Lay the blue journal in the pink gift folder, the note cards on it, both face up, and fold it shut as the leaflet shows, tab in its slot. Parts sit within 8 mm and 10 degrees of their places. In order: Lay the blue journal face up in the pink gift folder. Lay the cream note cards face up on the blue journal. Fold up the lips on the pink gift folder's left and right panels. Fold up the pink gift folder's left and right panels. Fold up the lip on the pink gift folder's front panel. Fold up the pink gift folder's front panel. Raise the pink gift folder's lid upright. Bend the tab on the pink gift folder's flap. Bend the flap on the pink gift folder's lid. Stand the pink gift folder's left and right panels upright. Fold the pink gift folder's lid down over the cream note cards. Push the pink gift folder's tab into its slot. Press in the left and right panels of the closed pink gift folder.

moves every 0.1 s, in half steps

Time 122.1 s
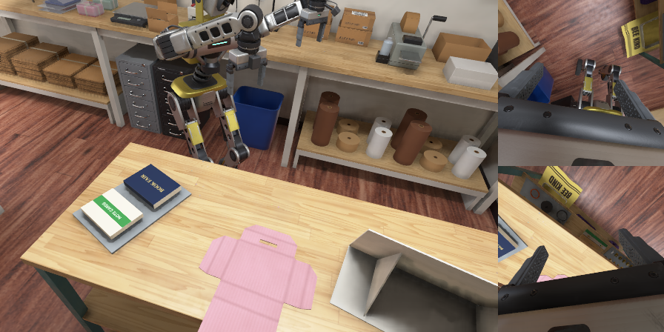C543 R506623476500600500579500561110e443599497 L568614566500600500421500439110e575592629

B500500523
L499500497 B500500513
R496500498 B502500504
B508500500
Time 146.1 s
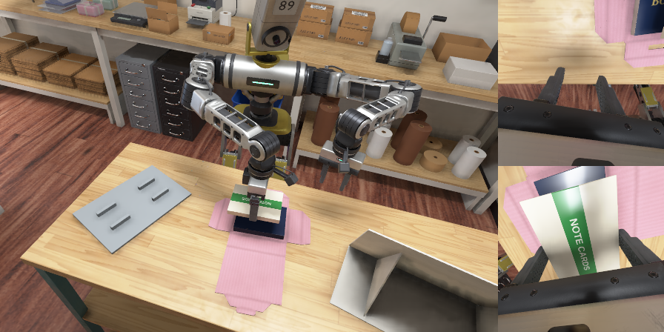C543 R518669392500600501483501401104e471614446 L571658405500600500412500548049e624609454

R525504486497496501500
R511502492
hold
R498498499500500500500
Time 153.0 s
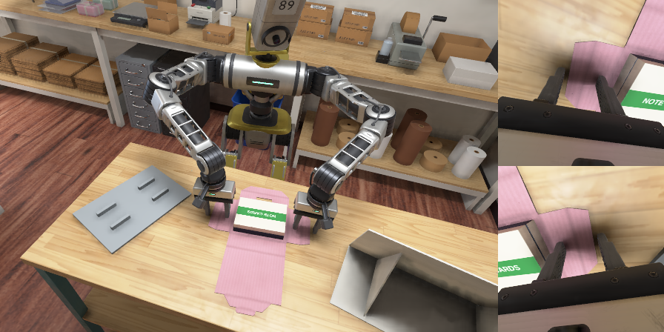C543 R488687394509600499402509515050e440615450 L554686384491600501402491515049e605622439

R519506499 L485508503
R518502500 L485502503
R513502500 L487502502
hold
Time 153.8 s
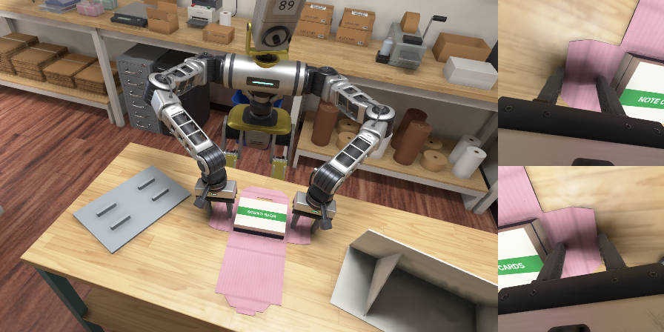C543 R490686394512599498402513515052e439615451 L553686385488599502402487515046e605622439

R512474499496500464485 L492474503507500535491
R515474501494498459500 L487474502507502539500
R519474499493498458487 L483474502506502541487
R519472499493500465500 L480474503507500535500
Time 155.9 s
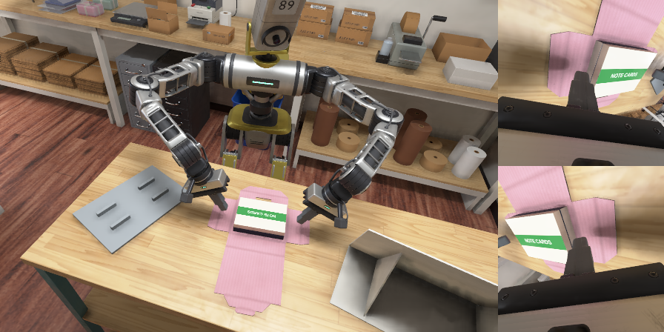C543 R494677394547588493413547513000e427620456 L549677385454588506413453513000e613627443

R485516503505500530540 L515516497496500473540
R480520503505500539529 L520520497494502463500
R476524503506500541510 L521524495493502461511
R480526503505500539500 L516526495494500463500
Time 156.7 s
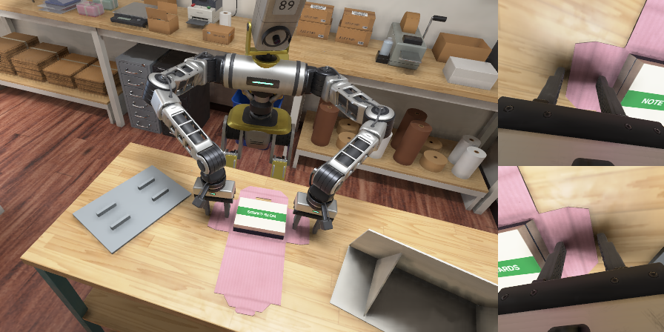C543 R488687394507600499401507515050e441615450 L554686384493600501401493515050e604622439

R514508498 L490510502e492494498
R515504497 L487504502e492492498
R517504498 L483504502e492498498
L487504502e495504497
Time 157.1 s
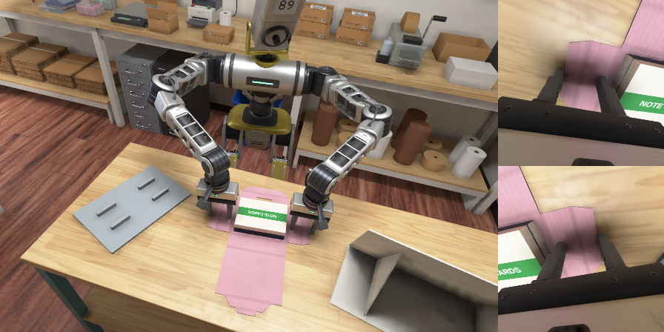C543 R490687394505600499401505515051e443616449 L552687385495600501401495515051e602621438

hold
hold
hold
R514496498 L487498502
R514490498 L487490502
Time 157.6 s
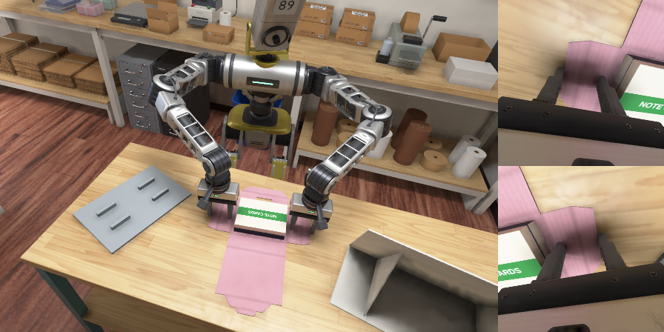C543 R490687394505600499401505515052e443616449 L552687385495600501401495515051e602622438

R514482498 L486482502
R515476501 L485476503
R519474499 L482474504
R522472498497498492500 L479472505503502508500
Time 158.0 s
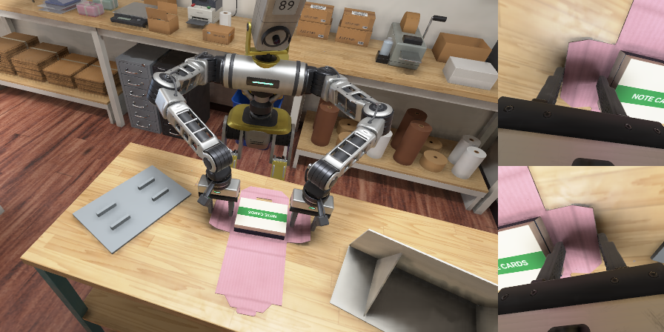C543 R491683394505600499401505515052e444614449 L552682385495600501401495515052e602620438

R522472498497498485500 L478472504503502515500
R522474498498500478500 L478474504502500522500
R518486500498500483500 L480484503502500517500
R513496500 L485496503502502510500
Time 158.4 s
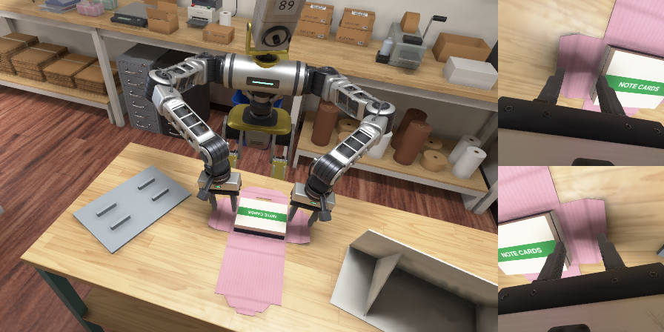C543 R494678394514599498402514515050e441613451 L548678385486599502402486515050e603619439

hold
hold
R485504503500500496493 L516504499502500505493
R469510507499500493488 L531510496503500508488
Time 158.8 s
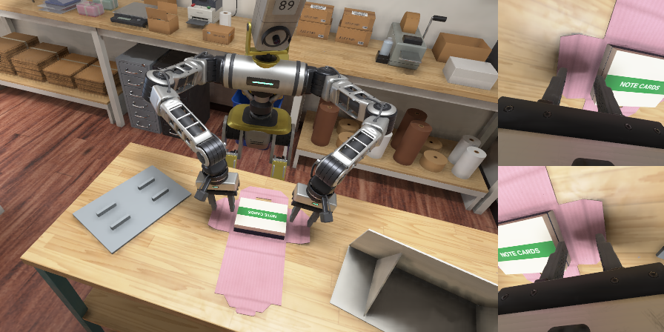C543 R491679394516599497403517515038e439613451 L551679385483598503403483515038e604620439

R463516506498500490500 L535518493502500510500
R469518504498500490500 L525522495500500509500
R480524503497500492500 L518526496501500507500
R492526503499500493500 L509526500502500505500
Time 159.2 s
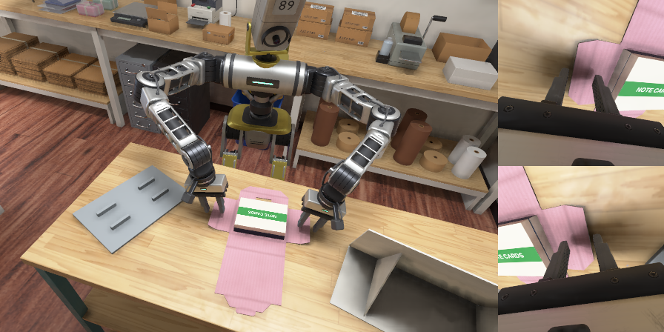C543 R486683395523597496404523515038e431616454 L556684384477597504404477515038e609623441

R504522500 L497520501
R513512496 L489514503
R518506496e514496494 L485506503
R515502497 L486502502
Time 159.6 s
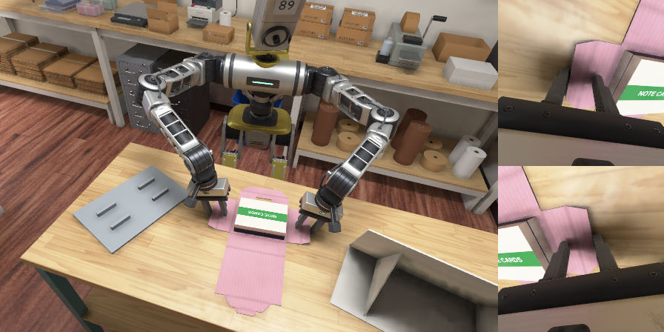C543 R488686395524597496404524515038e433618453 L554686385477597504404476515038e609625441

R510500498 L488502501
hold
R507500499
hold
hold
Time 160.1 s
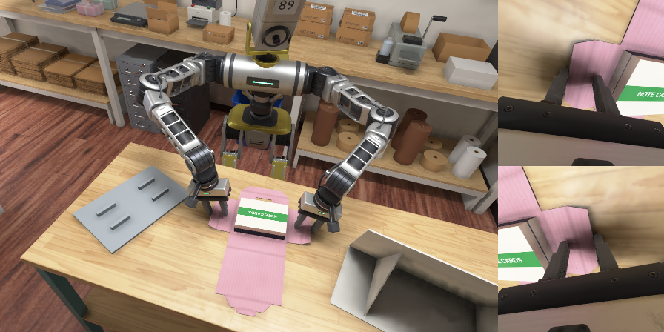C543 R489686395523597496404523515039e434618453 L553686385478597504404477515039e608625440

R507494499498498490500 L491494500501500512500
R507486499496498482500 L490486502503500520500
R507478499495500475500 L488478501505502525500
R509472500496500473500 L487474500504502527500
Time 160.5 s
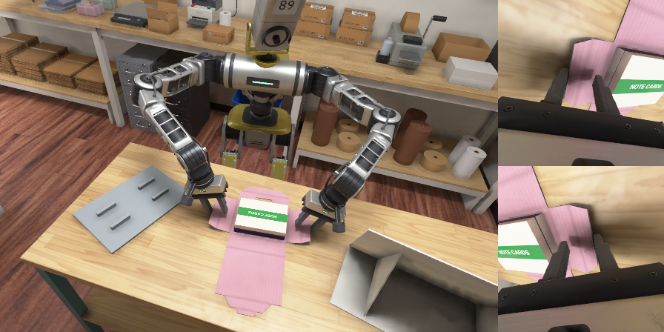C543 R489683394535594494407535514039e429619455 L553683385466594506407465514039e611626441

R513472500496500473500 L484474501504500527500
R516472499496500478494 L483472502503500524493
R519476499497498485500 L481476501502500517500
R519482499498498490493 L483482502502500510493
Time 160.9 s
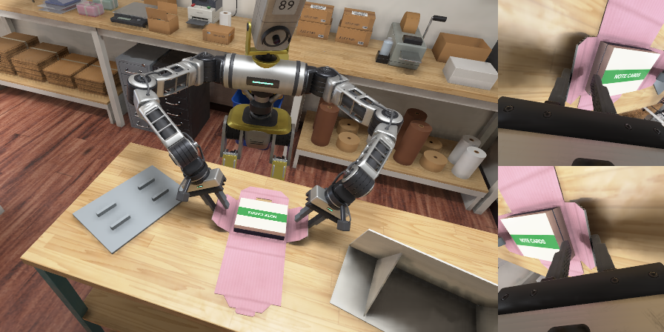C543 R491677394546588492413547513027e425620457 L550678385453588507413453513026e613627443

R514494498500500496500 L487492502501500503500
R509504500502500501500 L490502502
R507506499501500503500 L492504503499500497500
R507500499 L492500503
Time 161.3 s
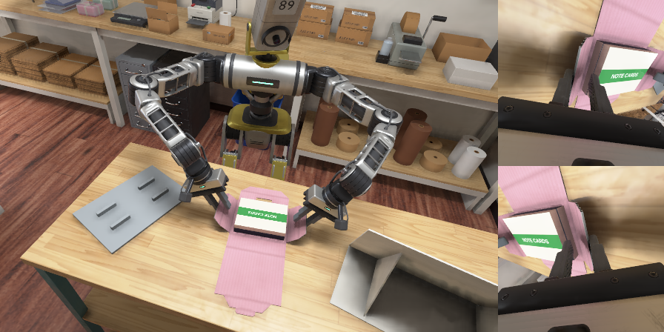C543 R493678394546588493413547513027e426620457 L549678385454589507412454513026e612627442

hold
hold
R502500501500500500474 L497500501501500503474
hold
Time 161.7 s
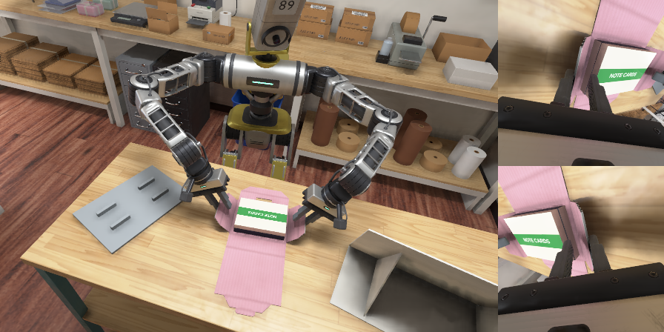C543 R493677394546588493413547513027e426620456 L548677385453588507413453513008e612627442

L500500500500500500500
hold
hold
hold
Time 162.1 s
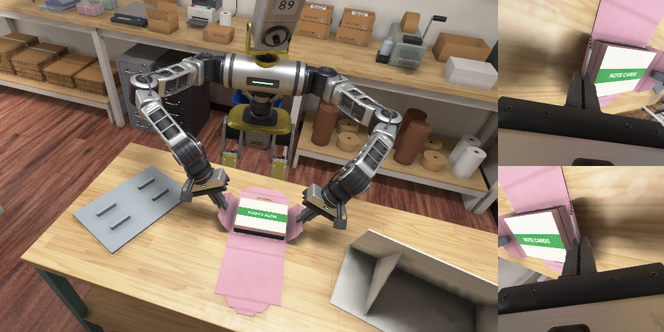C543 R493677394546588493413547513002e426620456 L548677385454588507413453513002e612627442

hold
hold
R496504500502500510500 L504504500498500490500
R491510500504500522500 L509508500496500478500
R488514501507500531500 L511512501493500469500
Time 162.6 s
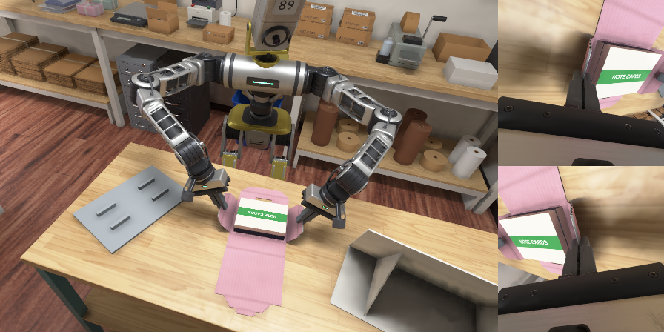C543 R493678394540592494410540514002e429618455 L549678385460591506410460514002e611626442

R488516501505500534500 L512516499495500466500e474474489
R491516500507500535500 L510518498495500466500e472472490
R493516501507500535500 L507516499495502466500e468482488
R495518502505500534500 L504518500495502466500e467486490
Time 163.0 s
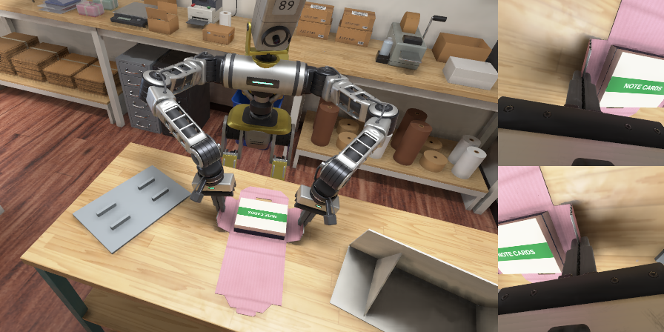C543 R491681394516599497402517515002e438614452 L551680385483599503403483515002e605621439

R495520502506500532500 L504520500495502466500
R497518501506500532500 L502520501494500468500
R497518501505500530500 L502518501495500470500
R497516501504500522500 L502514501496502478500
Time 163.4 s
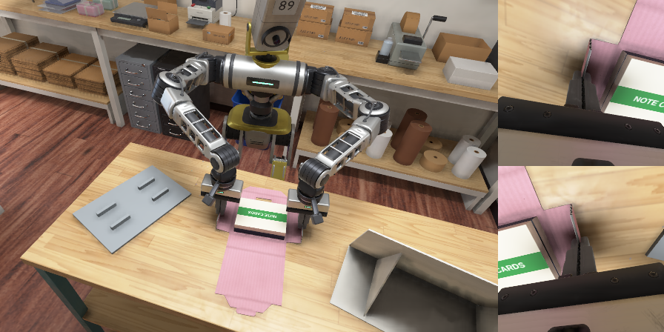C543 R490684394493600501401493515002e449613448 L552684385507600499401507515002e597618437

R498512504503500515500 L500512504498502486500
R498508521503498508500 L501508521499500493500
R498504539 L499506540499498497500
R496502550500496500500 L498504551500496500500
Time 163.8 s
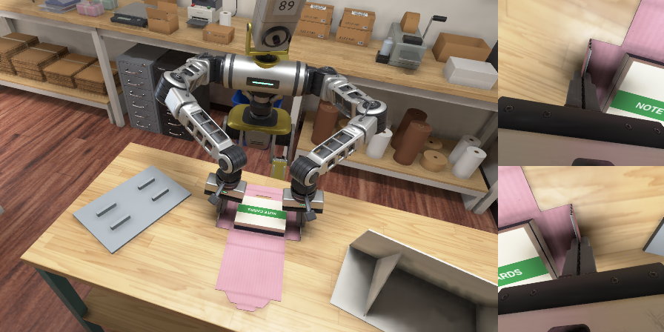C543 R490685398486599502402486514002e450612448 L552685389514599498402514514002e597617437

R496502555500494500500e468474515 L499504554
R495504556500494500500 L501504555500496500500
R495504556502492501500 L501504555500494500500
R494504555501492503500 L500502552500494500500
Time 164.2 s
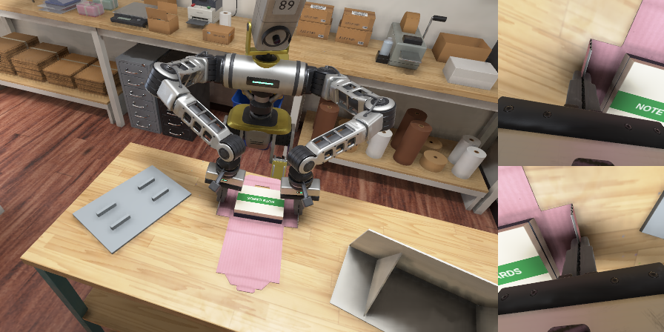C543 R489685410487599501402487512002e443607451 L551685401514599498402514513002e603616439

R495504556501490503500 L502502553500494500500
R494504555 L503500551500492500500
R493502553502490501500 L501500550501492498500
R494502542 L500502547501492498500e508488506
